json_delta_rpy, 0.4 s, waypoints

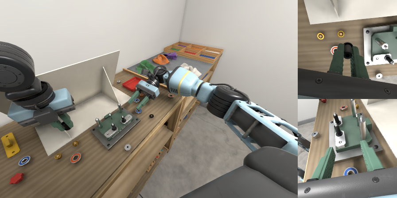R 565 -84 936, -44 82 -37, 88 47 0, 49. L 483 158 997, 10 2 -99, 21 -98 0, 14. Base. Camera 204 -28 1288, 71 -25 -66, -33 -94 0

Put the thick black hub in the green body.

{"right": {"position": {"x": 0.1, "y": 0.0, "z": 0.8}, "rotation": {"roll": 0.1, "pitch": -0.1, "yaw": 0.0}}, "left": {"position": {"x": 54.4, "y": -121.9, "z": 5.1}, "rotation": {"roll": -1.2, "pitch": 5.2, "yaw": 18.0}, "grip": 0.00}, "base": {"forward": 0.0, "left": 0.1, "turn_left": 0.0}}
